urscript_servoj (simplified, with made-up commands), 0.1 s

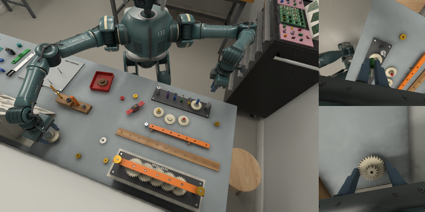R joints 105 54 -112 52 -77 88 -67, 540 -510 41, 0 1 -100, 89 -45 0, 62. L joints 122 57 -102 101 -70 101 -62, 431 285 162, 0 0 -100, 96 -29 0, 13. Torso joints 255. Base. Camera 858 -79 785, -49 11 -86, 14 99 5
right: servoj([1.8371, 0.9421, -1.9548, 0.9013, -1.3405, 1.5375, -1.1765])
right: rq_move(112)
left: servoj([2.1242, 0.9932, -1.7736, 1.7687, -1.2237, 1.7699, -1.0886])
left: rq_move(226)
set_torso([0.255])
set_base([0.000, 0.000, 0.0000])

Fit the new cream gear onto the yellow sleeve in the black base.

right: servoj([1.9026, 0.9239, -1.9395, 0.8726, -1.3510, 1.6229, -1.1843])
right: rq_move(144)
left: rq_move(254)
